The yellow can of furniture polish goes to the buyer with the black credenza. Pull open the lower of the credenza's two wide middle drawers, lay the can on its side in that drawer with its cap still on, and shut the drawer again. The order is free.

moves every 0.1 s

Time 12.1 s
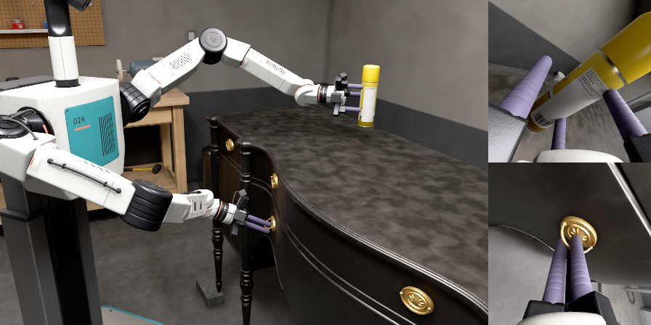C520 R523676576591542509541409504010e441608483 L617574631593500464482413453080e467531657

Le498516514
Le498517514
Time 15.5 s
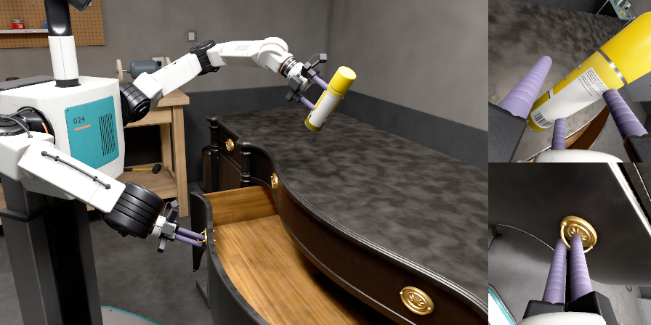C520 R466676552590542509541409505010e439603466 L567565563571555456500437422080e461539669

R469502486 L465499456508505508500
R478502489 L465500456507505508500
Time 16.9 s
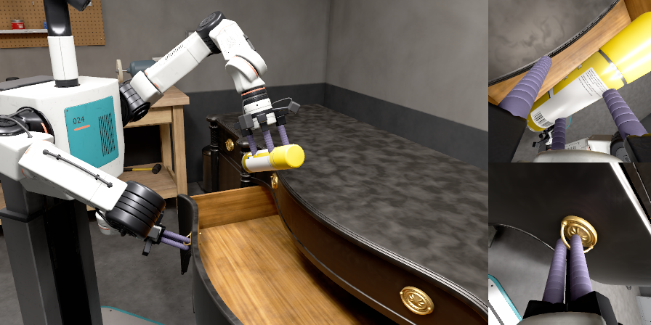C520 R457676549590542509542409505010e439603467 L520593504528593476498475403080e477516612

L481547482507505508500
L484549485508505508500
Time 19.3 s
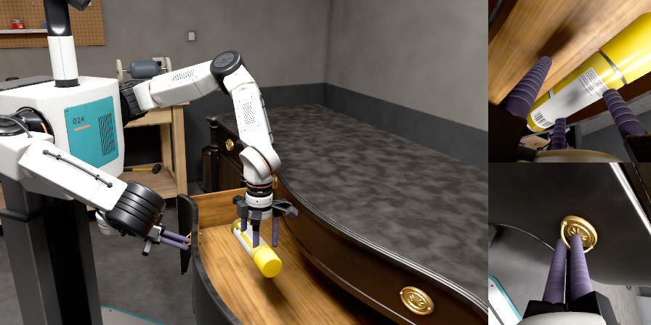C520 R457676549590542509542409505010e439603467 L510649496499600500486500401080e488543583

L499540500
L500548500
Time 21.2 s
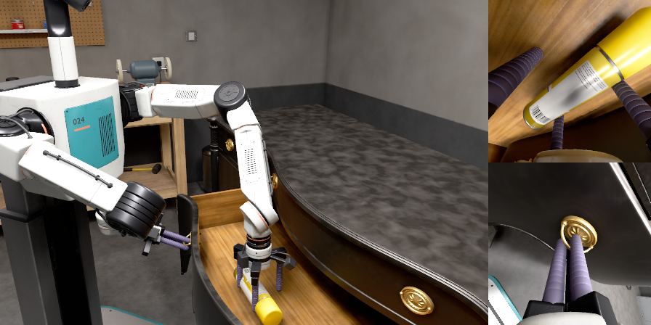C520 R457676549590542509542409505010e440603467 L511683496500600500486500401111e491565575

L497467499
R496501497 L495455498
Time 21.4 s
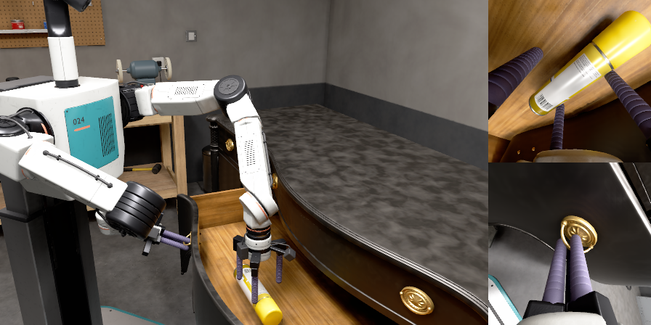C520 R457676549590542509542409505010e440603467 L510675496500600500486500401111e491561577

R501501500 L495448497e496468505
R507501502 L495446497e494466505
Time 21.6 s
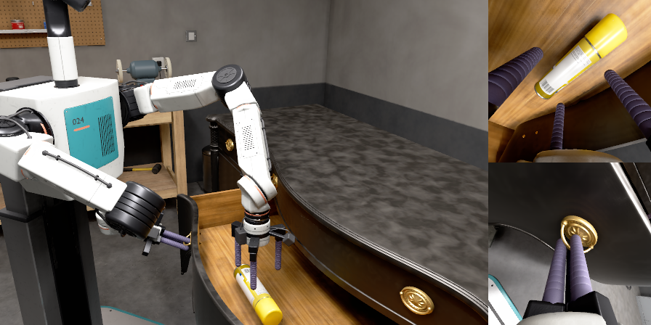C520 R457676549590542509542409505010e439603467 L509663495501600499486500401111e490553579

R513501505 L493446497
R519501507 L492448497
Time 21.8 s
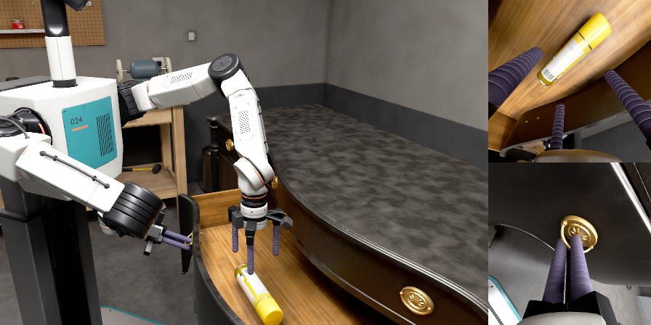C520 R459676549590542509542409505010e439603467 L507651494501600500486500401111e489546580

R524501509 L491452497
R526501510 L492456498
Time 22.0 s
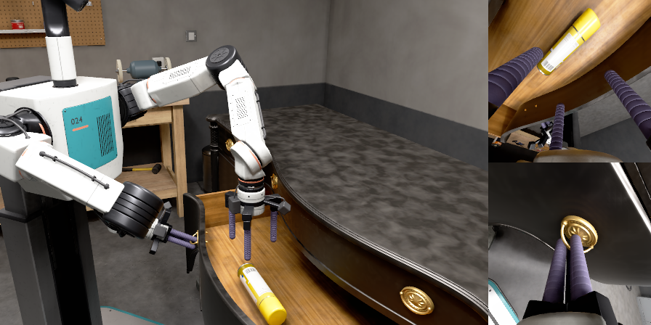C520 R463676551590542509542409505010e439603467 L505640493501600500486500401111e487540582

R528501511 L493467499
R529500511 L494478499
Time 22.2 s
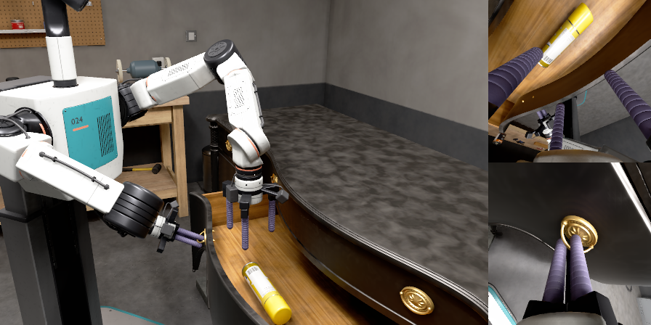C520 R469676553590542509542409505010e439603467 L504634493500600500486500401111e485536583

R530500512 L495490499
R532500513e498506501 L498496499
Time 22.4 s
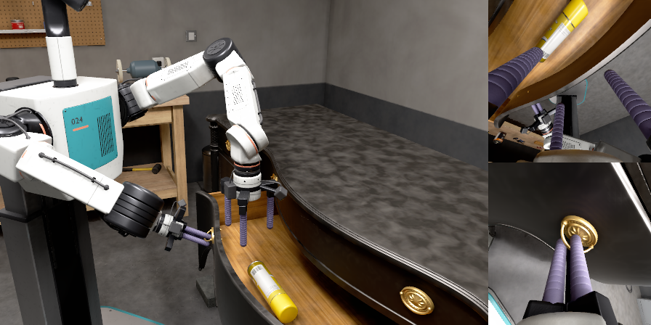C520 R474676556590543509542410505010e440603467 L503632492500600500486500401111e485534583

R535500514
R538501516
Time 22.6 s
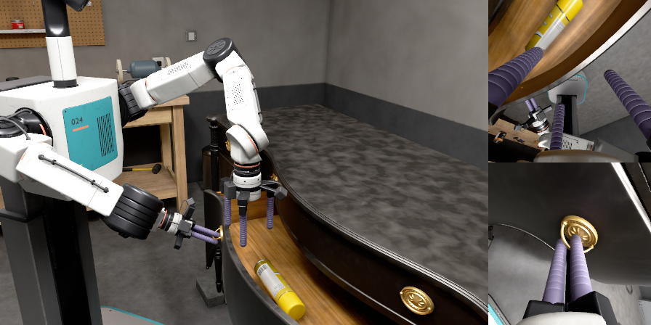C520 R482676559590543509542410505010e439604468 L503632492500600500486500401111e485534583

R540501517
R541501517
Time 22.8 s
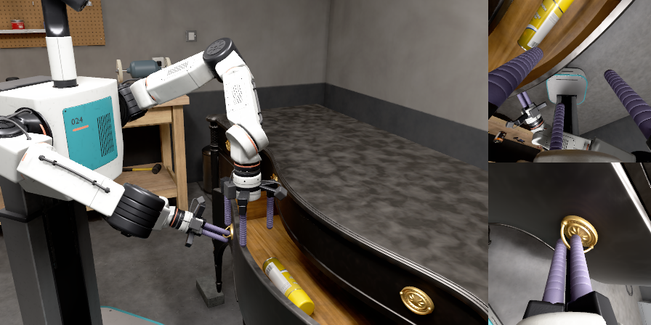C520 R490676562590543509542410505010e440604469 L503632492500600500486500401111e485534583

R543501519
R545500520
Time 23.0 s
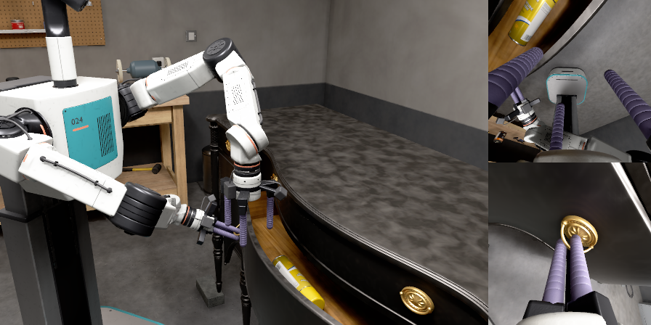C520 R499676566590543509542410505010e440605472 L503632492500600500486500401111e485534583

R545501520e500509517
R543501519e499511518
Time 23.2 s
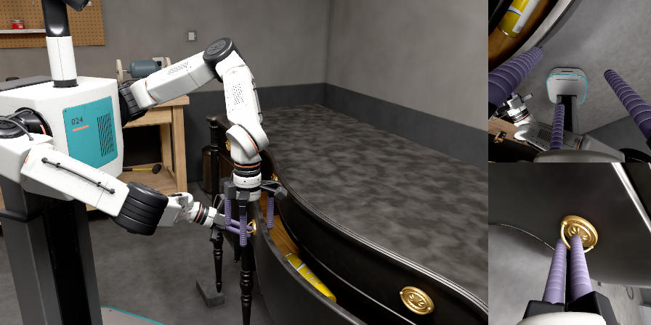C520 R509676570590543509542410505010e441606476 L503632492500600500486500401111e485534583

R537501517
R531501514
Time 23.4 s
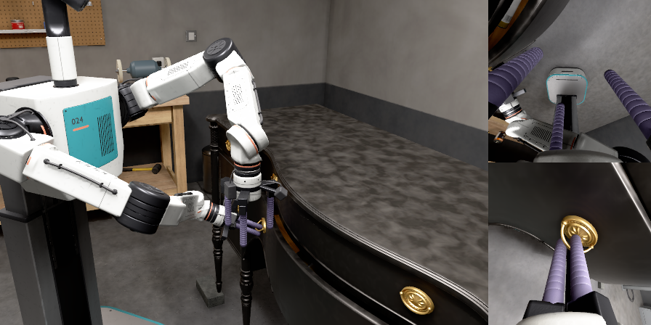C520 R516676573590543509542409505010e441607480 L503632492500600500486500401111e485534583

R524501511
R519500509
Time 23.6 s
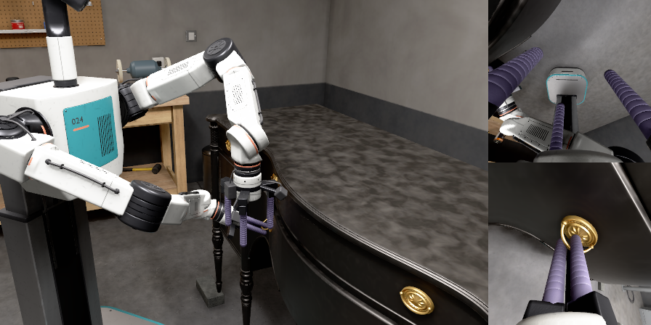C520 R521676575590542509542409505010e441608483 L503632492500600500486500401111e485534583

R513500506
R510500505 L500500501
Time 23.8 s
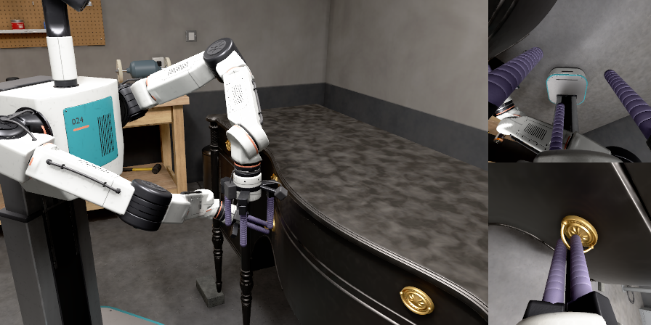C520 R523676575590543509542409505010e441608484 L503632492500600500486500401111e485534583

hold
hold
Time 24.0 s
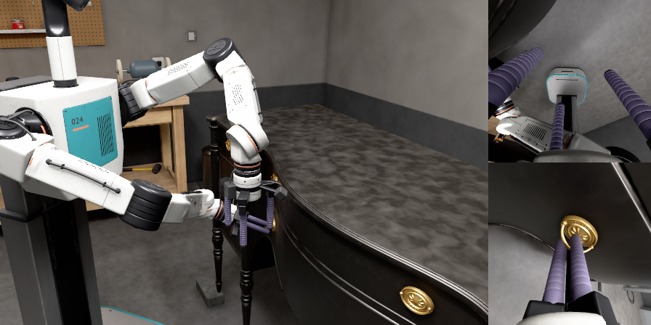C520 R523676575590542509542409505010e441608485 L503632492500600500486500401111e485534583

hold
hold
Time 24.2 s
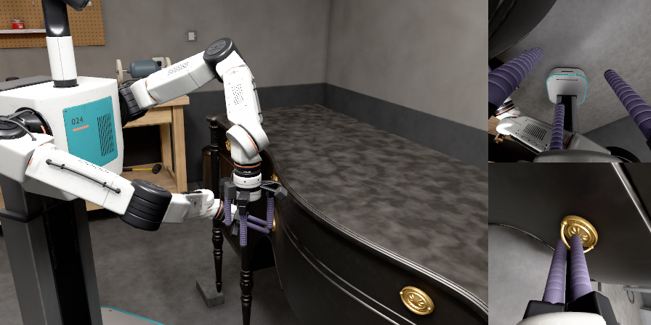C520 R523676575590542509542409505010e441608485 L503632492500600500486500401111e485534583

hold
L500499502
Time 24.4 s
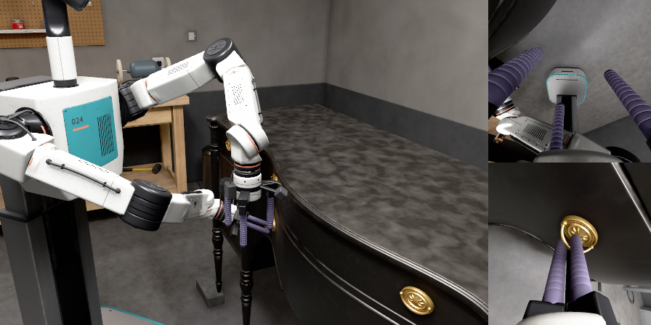C520 R523676575590542509542409505010e441608485 L503632492500600500486500401111e485534583

L501500503
hold
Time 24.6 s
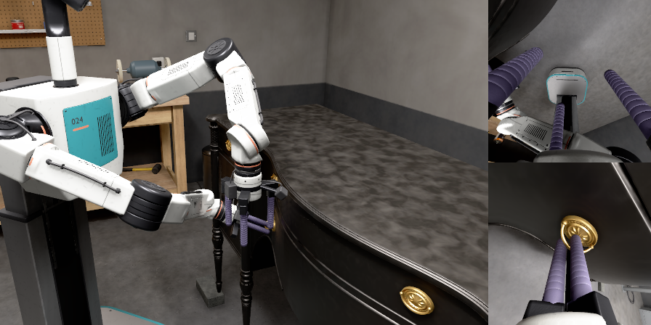C520 R523676575590542509542409505010e441608485 L504633493500600500486500401111e485534583

hold
hold
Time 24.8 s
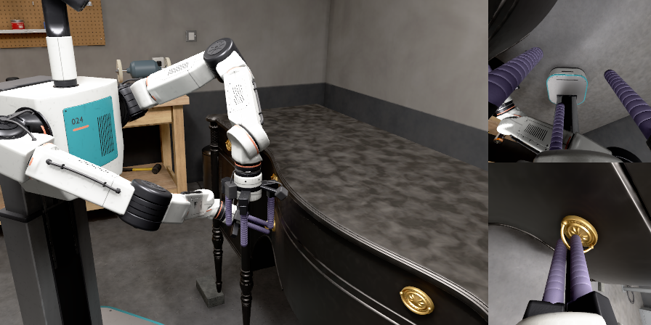C520 R523676575590542509542409505010e441608485 L504633493500600500486500401111e485534583

R503499502501500500540
R501498501501500500540
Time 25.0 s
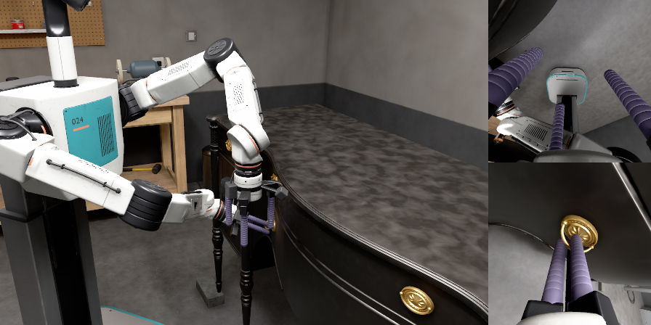C520 R522677576590543509543410504018e441608484 L504633493500600500486500401111e485534583

R500497500500500499540
R501492499500500498524
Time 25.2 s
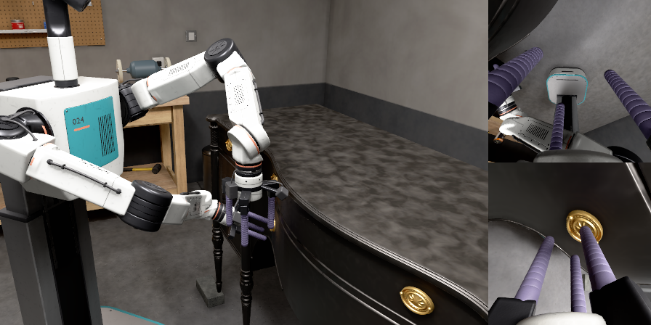C520 R520677576590543509543410505050e441608484 L504633493500600500486500401111e485534583

R503489498 L499499500
R499493497500501499536
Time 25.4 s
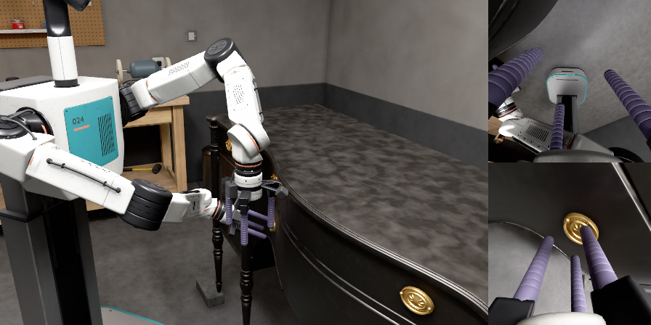C520 R520676576590543509543410505056e441607483 L504633493500600500486500401111e485534583

R489496496
R479496496
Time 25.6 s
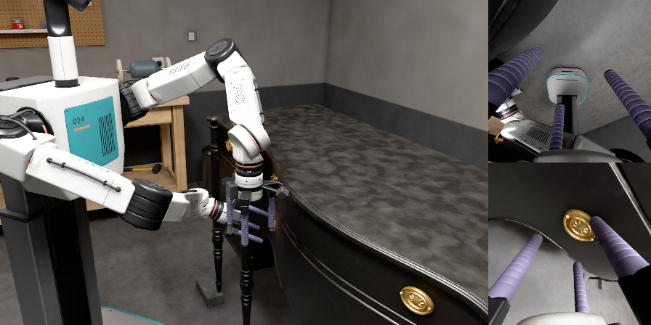C520 R518675575590543508543410504087e441607483 L504633493500600500486500401111e485534583

R468500496e498502491
R461500495
